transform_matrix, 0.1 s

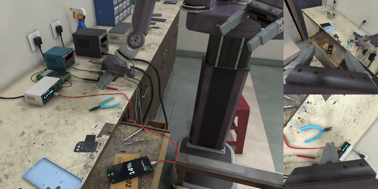R 365 -493 990, 31 -55 -78, 75 -37 56, 3. L 406 -59 1241, 48 -68 -56, -79 -61 6, 94. Camera 988 -151 1437, -78 -23 -58, -27 96 -1
right matrix: 0.591 0.746 0.308 0.365 0.749 -0.366 -0.552 -0.493 -0.299 0.556 -0.775 0.990; gripper: 0.003
left matrix: 0.380 -0.790 0.481 0.406 -0.412 -0.610 -0.677 -0.059 0.828 0.060 -0.557 1.241; gripper: 0.094

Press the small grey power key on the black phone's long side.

right matrix: 0.451 0.836 0.313 0.375 0.811 -0.237 -0.535 -0.461 -0.373 0.495 -0.785 0.992; gripper: 0.013
left matrix: 0.398 -0.763 0.509 0.416 -0.395 -0.644 -0.655 -0.045 0.828 0.060 -0.558 1.241
